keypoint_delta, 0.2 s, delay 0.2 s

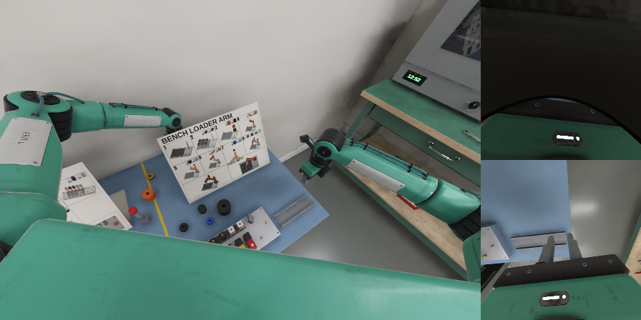R 266 603 349, 0 100 0, 82 0 58, 26. L -291 694 568, 0 100 0, 90 0 44, 43. Base. Camera 714, 0 81 59, 100 0 0

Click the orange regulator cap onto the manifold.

R500500500500500500500500500 L500500501477501490522501511 B500500500
